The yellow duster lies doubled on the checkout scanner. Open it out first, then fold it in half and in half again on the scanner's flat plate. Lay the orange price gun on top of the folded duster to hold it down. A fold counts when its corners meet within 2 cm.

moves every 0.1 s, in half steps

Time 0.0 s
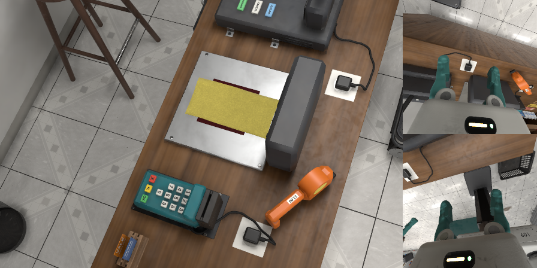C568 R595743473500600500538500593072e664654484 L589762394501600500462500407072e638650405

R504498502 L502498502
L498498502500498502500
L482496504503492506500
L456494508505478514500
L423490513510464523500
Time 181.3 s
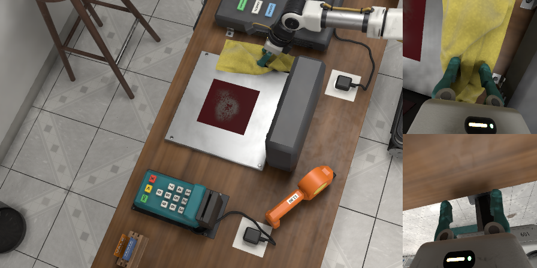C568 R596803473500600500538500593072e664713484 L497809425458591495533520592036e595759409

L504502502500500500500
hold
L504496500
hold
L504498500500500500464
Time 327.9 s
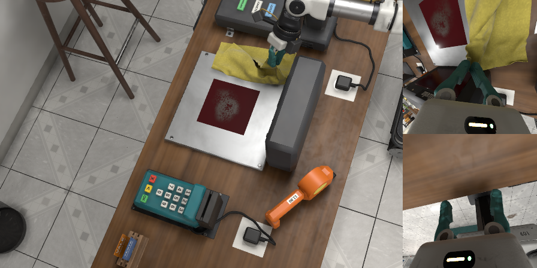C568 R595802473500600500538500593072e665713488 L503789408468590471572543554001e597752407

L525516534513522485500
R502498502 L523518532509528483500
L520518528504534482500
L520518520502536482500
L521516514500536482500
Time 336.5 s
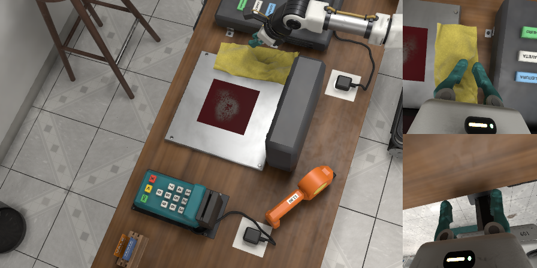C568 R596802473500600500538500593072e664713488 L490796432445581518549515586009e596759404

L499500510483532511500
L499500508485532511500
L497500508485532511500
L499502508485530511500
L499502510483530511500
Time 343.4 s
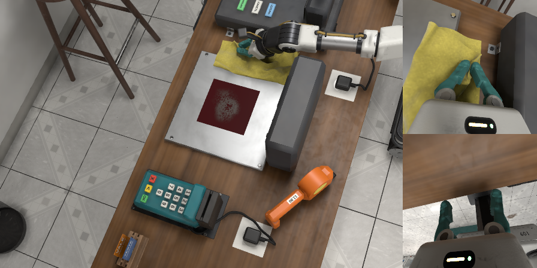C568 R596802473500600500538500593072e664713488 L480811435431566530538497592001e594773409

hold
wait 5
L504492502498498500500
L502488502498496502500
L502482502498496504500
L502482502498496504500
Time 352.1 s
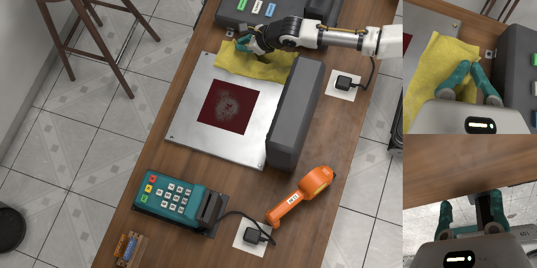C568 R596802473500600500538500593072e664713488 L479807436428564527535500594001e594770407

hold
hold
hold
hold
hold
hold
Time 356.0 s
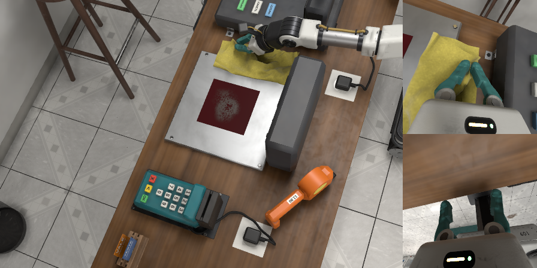C568 R596802473500600500538500593072e664713488 L479806436426562527534500594001e594770407

L487498507506496518500
L485498509508496521500
L485500509508498523500
L485500507508500523500
L487500507508500521500
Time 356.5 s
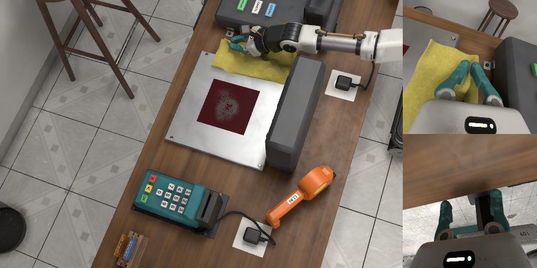C568 R596802473500600500538500593072e664713488 L474807438416546529533500595001e594773406

L491502507506500518500
L496500504503498512500
L502498502
hold
hold
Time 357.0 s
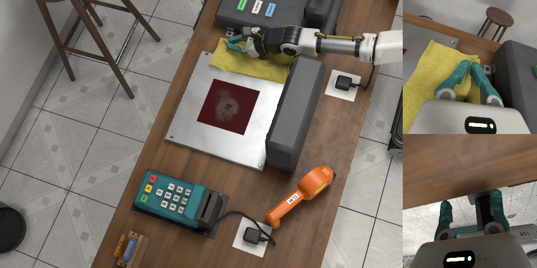C568 R596802473500600500538500593072e665713488 L472807438413540529532500595001e594776407

hold
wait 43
L506498503500500500515
hold
L506498503
L506500503
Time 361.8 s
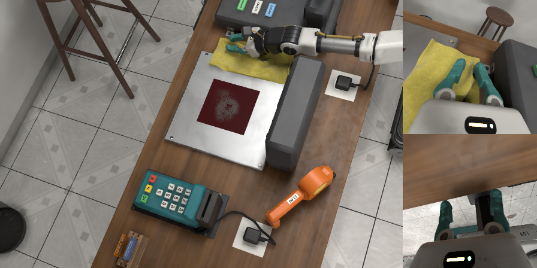C568 R596802473500600500538500593072e664713488 L473808439413540529532500595017e594776407

hold
L504498502
hold
hold
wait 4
L506496499
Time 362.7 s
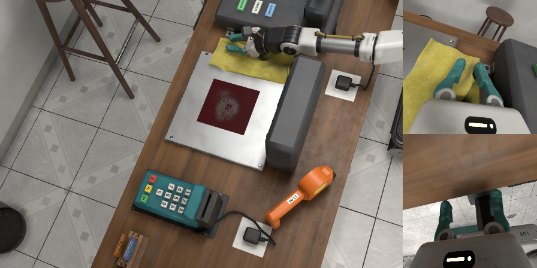C568 R596802473500600500538500593072e664713488 L473808439413540529532500595017e594776407

hold
hold
hold
L506490501
L506482499498500498500
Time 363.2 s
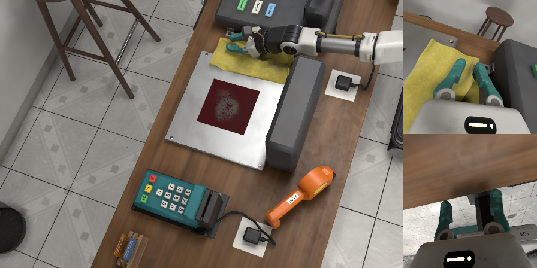C568 R596802473500600500538500593072e664713488 L473807439413540529532500595017e594775406

L506472497498500496500
L508466495497500492500
L515464491495498484500
L525464484494496476500e503454494
L534462479491494471500
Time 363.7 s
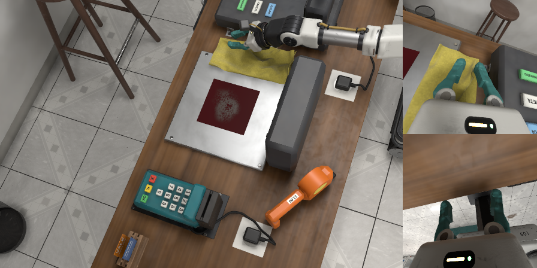C568 R596802473500600500538500593072e664713488 L476799436419552526530500595017e594768405

L542462476489492465500
L548468474489488463500
L550474472491486463500
L554480469493482462500
L558484471495482464500
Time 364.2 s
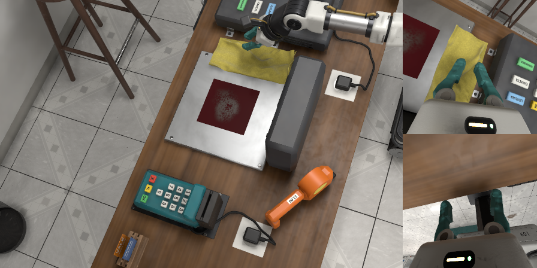C568 R596802473500600500538500593072e664713488 L487793429437576512519499598017e596757404

L560486471495480464500
L558486471493480464500
L550488478495484470500
L539490485496488476500
L523494492
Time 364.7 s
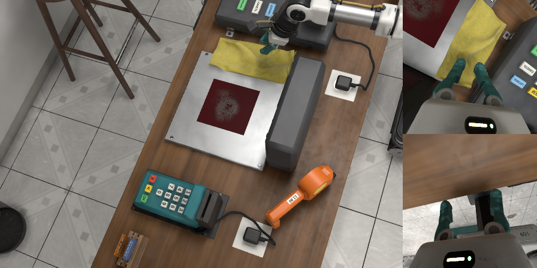C568 R596802473500600500538500593072e664713488 L498790423456590502505500600017e598752404

L512498499
hold
hold
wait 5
L491514509501508506500
L478530520503516512500
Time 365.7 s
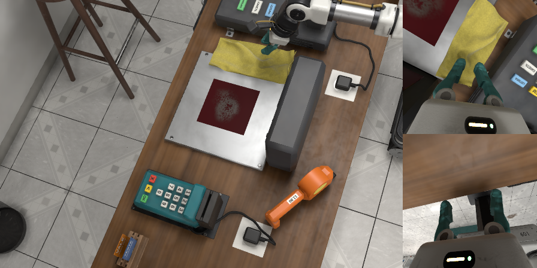C568 R596802473500600500538500593072e664713488 L498791423456590503507500600017e597753405

L468544529504522518500
L465550531504526522500
L468548527504522520500
L478538520503516514500
L487530513503510510500
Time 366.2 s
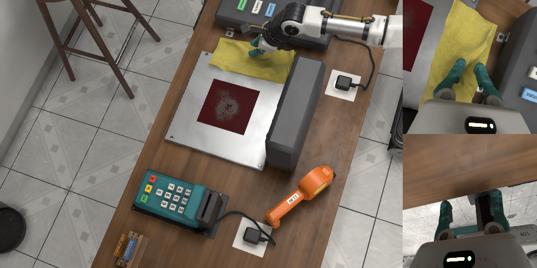C568 R596802473500600500538500593072e664713488 L489803429446583514525500597017e595761406

L493528509503508508500
L497520506
L500516504
L502510504
L504508500
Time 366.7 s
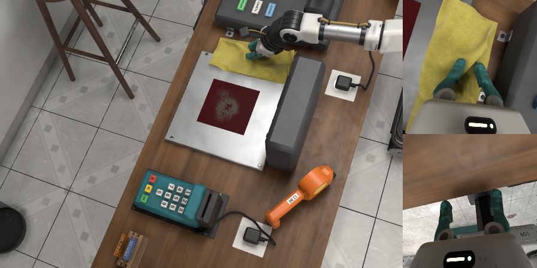C568 R596802473500600500538500593072e664713488 L488809430443581517528499596017e594765407

L504508500
L504508500
L504508502
L504506502
hold
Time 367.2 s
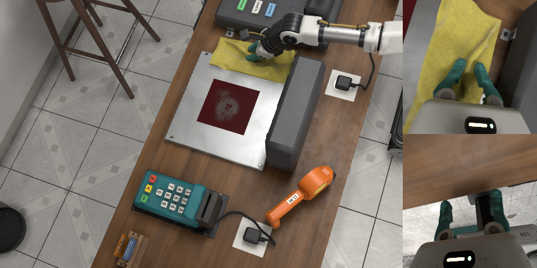C568 R596802473500600500538500593072e664713488 L488811430443581517528499596017e594766406

hold
hold
L504500504500500500513
L504502506
L507502507
L507502509
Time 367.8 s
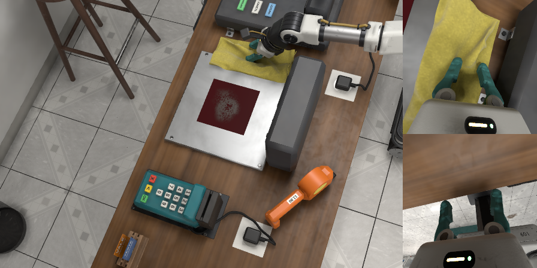C568 R596802473500600500538500593072e664713488 L488811431443580517528499596029e594766406

L504502506
L504502506
hold
hold
hold
L504494502
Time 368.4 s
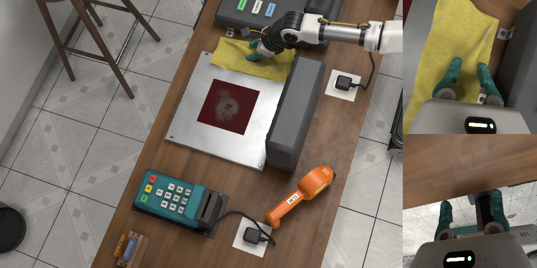C568 R596802473500600500538500593072e664713488 L488811432443580517528499596029e594766406

L504486502498502500500
L504478500
L504472500500504500500
L504472500500504500500
L504476500
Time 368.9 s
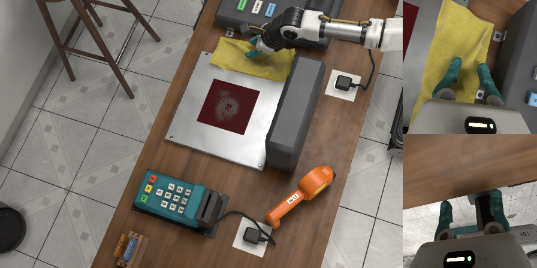C568 R596802473500600500538500593072e664713488 L488806432444581518530500595030e595764407

L504486500
hold
hold
L507494491500490500470
L511488483498480498500
L512484475497472494500
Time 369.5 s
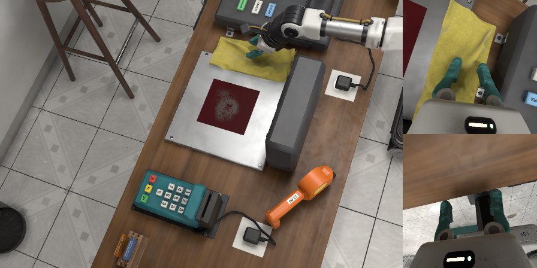C568 R596802473500600500538500593072e664713488 L489804430443581514524500597023e595761405

L514482471499466492500
L513484469499462492500
L513486467497462492500
L513494469498462496500
L514500471500460498500
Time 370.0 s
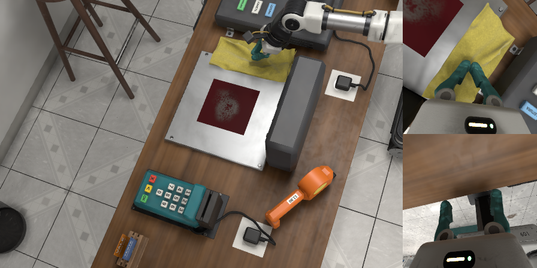C568 R596802473500600500538500593072e664713488 L491802422447584496492500600000e596758407

L514506471500460500500
L512508473500462500500
L512510473498464500500
L512510477498466500500
L509512485498476500500
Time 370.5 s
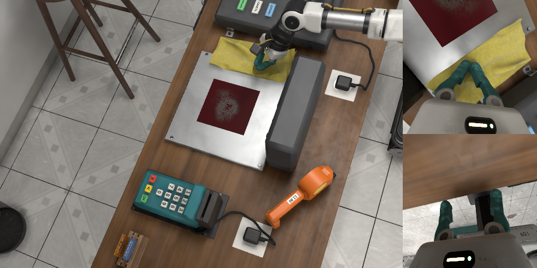C568 R596802473500600500538500593072e664713488 L493804415451585479460500592000e595759408

L507512491500488500500
L506514497500494500500
L504512498500496500500
L504512500500496500500
L504508500
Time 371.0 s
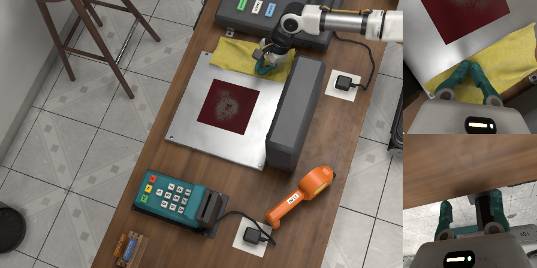C568 R596802473500600500538500593072e664713488 L493808413453585475454500589000e595761410

L504504500
hold
hold
L500500496496498504500
L495498490495496506500
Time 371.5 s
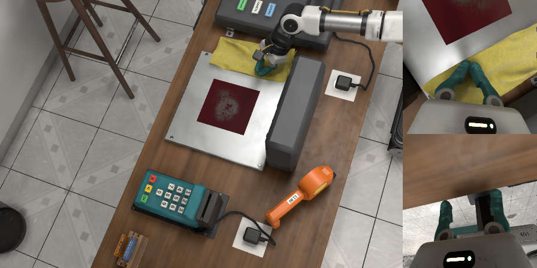C568 R596802473500600500538500593072e664713488 L493809413452583473453501588000e595761410

L493498485495494510500
L491498483495494512500
L488498481493494513500
L488498481491494513500
L489498483491494513500
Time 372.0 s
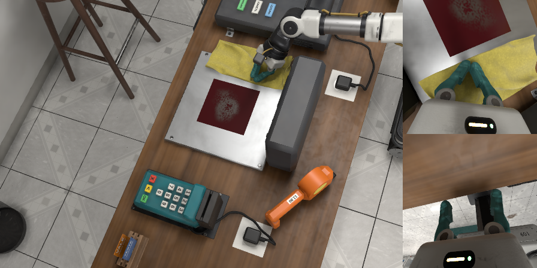C568 R596802473500600500538500593072e664713488 L489809408445577466448501585000e595762410

L487498483491496513500
L489498485493498513500
L491498489495498510500
L497498492497498506500
hold
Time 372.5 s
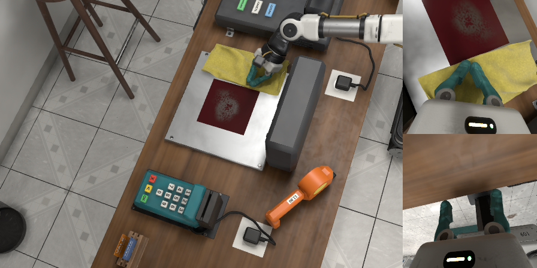C568 R596802473500600500538500593072e664713488 L487808405440571462446500584000e595763410

hold
hold
L499498494496498504500
L495498486493496509500
L492498481491494513500
L490498477489492517500
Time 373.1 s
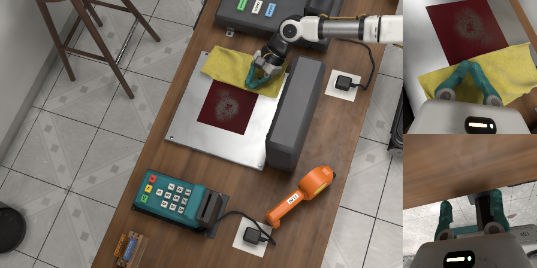C568 R596802473500600500538500593072e664713488 L485808402438566457444501583000e594764410

L490498475487492517500
L490498475487494517500
L492498477489496517500
L494498480489496513500
L497498488493498509500
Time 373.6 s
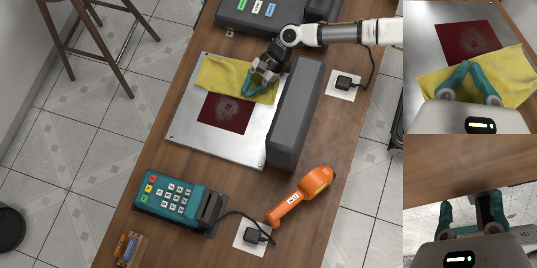C568 R596802473500600500538500593072e664713488 L482808396432552448440500580000e594767411

hold
hold
hold
L503500506500502500500
L501500510502506498500
L497500514502508498500
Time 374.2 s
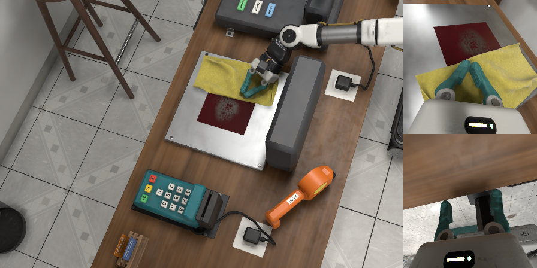C568 R596802473500600500538500593072e664713488 L482808397431551449441500581000e594767411

L497500514502510498500
L497500516502510498500
L497500512502508498500
L499500510
L503500506500502500500
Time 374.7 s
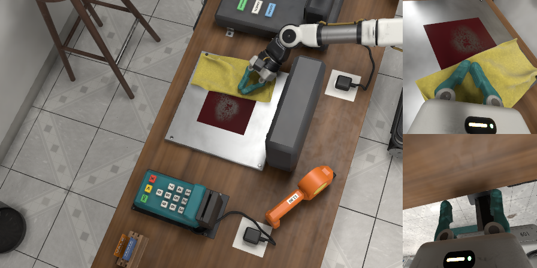C568 R596802473500600500538500593072e664713488 L480808399428553454446500584000e594768411

hold
hold
L504490502
L506480501502498498500
L512470503504496496500
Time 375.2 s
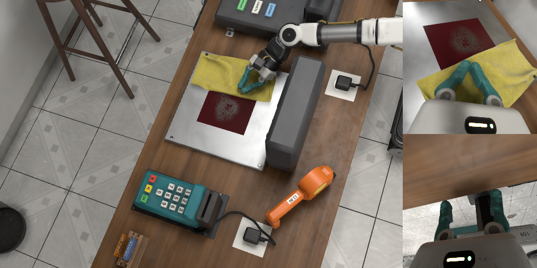C568 R596802473500600500538500593072e664713488 L480807400429553454446500584000e594767411

L522468504505492492500
L537468507511484487500
L547474510515478483500
L551482514516474481500
L553490512516472481500
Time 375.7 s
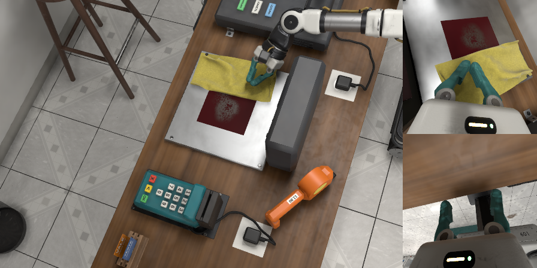C568 R596802473500600500538500593072e664713488 L488801401442565451435499576000e595760411

L551500512515470483500
L549506510513468487500
L543508508511472489500
L537508505507476491500
L522504504504486496500
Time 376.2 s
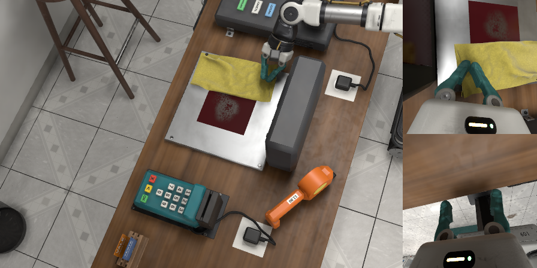C568 R596802473500600500538500593072e664713488 L498802403462576447419500558000e595760414

L512500503
hold
hold
hold
L509504509504496500520
